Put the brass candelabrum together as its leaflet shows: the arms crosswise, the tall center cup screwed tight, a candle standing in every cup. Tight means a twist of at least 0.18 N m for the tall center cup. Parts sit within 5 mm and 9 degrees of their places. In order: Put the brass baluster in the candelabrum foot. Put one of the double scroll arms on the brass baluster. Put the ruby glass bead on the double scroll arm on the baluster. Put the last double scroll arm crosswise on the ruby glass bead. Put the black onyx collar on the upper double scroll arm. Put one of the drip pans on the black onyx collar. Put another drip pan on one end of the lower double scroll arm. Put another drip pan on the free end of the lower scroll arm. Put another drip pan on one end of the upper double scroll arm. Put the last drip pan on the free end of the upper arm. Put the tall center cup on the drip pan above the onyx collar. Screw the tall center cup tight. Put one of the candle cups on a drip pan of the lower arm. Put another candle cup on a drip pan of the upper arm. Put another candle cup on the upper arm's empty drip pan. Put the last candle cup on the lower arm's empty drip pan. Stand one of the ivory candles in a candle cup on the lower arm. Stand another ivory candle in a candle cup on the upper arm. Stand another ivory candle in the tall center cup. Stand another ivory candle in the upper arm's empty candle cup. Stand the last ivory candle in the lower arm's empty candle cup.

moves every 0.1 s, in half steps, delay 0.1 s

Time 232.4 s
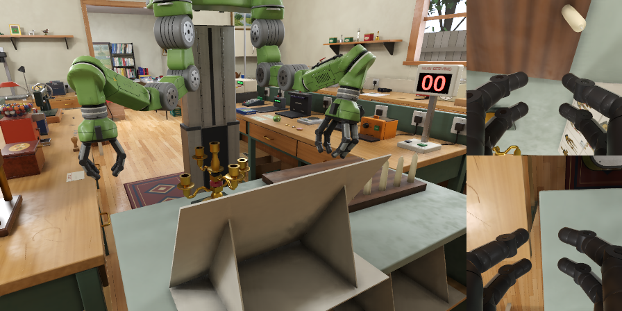C520 R412573430500600501589500546029t518477647i518522647m482522647r482478647e437533500 L575569449478597488551501414034t518525647i518476647m482475647r482525647e557522527

L549522492
L522512496
hold
L498502503
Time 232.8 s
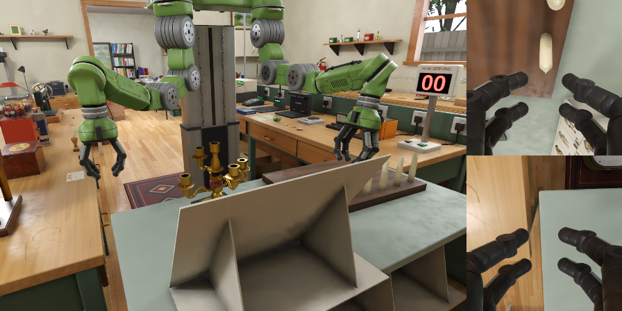C520 R412573430500600501589500546029t518477647i518522647m482522647r482478647e437533500 L586574447478597488551501414034t518525647i518476647m482475647r482525647e563521523

hold
hold
hold
L502522501e502492497
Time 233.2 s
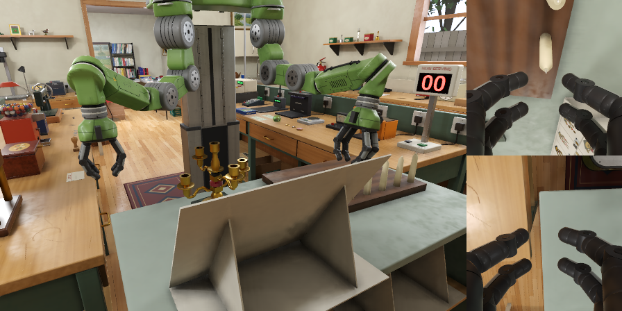C520 R412573430500600501589500546029t518477647i518522647m482522647r482478647e437533500 L586574447479597487551500414034t518525647i518476647m482475647r482525647e563522523

L502544501
L500558500
L499562502
L499562502
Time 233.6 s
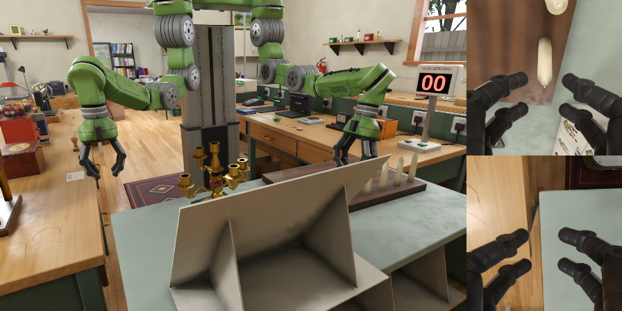C520 R412573430500600501589500546029t518477647i518522647m482522647r482478647e437533500 L586581447479597488551500414034t518525647i518476647m482475647r482525647e563523523

L499562504
L501554503
L503544502
L503526502
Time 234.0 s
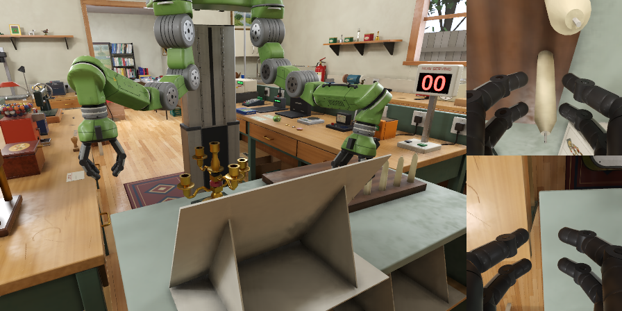C520 R412573430500600501589500546029t518477647i518522647m482522647r482478647e437533500 L586594447479597488551500414034t518525647i518476647m482475647r482525647e563528523

hold
L501502503
Lt500497500i500503500m500503500r500497500
Lt500491500i500509500m500508500r500492500
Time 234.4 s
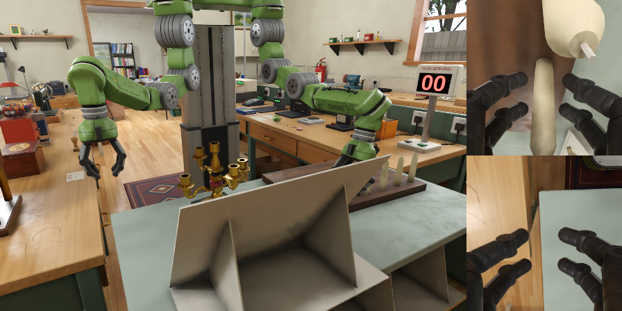C520 R412573430500600501589500546029t518477647i518522647m482522647r482478647e437533500 L586597447479597488551500414034t518525647i518476647m482475647r482525647e563529523

Lt500487500i500512500m500512500r500488500
Lt500491500i500508500m500509500r500491500
Lt500496498i500507498m500507498r500493498
Lt500493497i500512495m500509496r500491496
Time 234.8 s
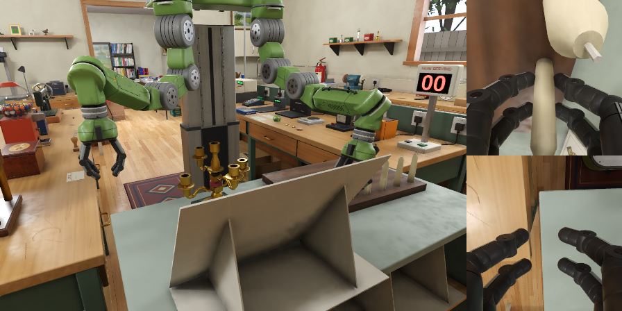C520 R412573430500600501589500546029t518477647i518522647m482522647r482478647e437533500 L586597447479597487551500414015t518515647i518484647m482485647r482515647e563529523

Lt500490495i500516493m500512494r500488494
Li500514494
L501496503t500489496i500515494m500507498r500493498
L499478502
